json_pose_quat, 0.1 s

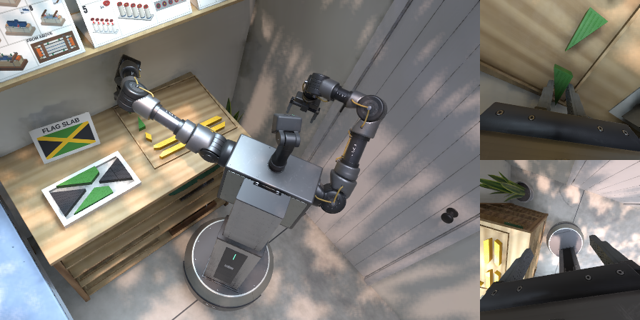R 456 -25 274, 0 0 -100, 0 -100 0, 110. L 263 785 67, 0 0 -100, -97 24 0, 24. Base. Camera -751 62 1574, 54 5 -84, 35 -92 17
{"right": {"position": [0.456, -0.025, 0.274], "rotation": [0.000, 1.000, 0.000, 0.000], "gripper": 0.110}, "left": {"position": [0.263, 0.785, 0.067], "rotation": [0.000, -0.617, 0.787, -0.001], "gripper": 0.024}, "base": [0.000, 0.000, 0.000]}

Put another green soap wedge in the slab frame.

{"right": {"position": [0.456, -0.026, 0.274]}, "left": {"position": [0.254, 0.781, 0.089], "rotation": [0.000, -0.596, 0.803, -0.001], "gripper": 0.021}}
